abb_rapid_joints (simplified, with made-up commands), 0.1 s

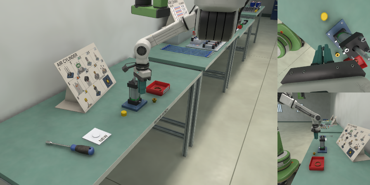R joints 60 88 -120 97 -96 60 -35, 750 -102 130, 1 0 -100, 97 -26 1, 9. Torso joints 570. Base. Camera -52 676 684, 65 -61 -45, -68 -73 1
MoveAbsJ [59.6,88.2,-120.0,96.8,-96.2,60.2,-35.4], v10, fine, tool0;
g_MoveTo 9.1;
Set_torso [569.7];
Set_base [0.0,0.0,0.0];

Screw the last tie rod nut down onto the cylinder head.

MoveAbsJ [59.8,91.5,-117.9,94.6,-90.9,62.2,-62.1], v300, fine, tool0;
g_MoveTo 0.1;
Set_base [0.1,0.1,0.0];
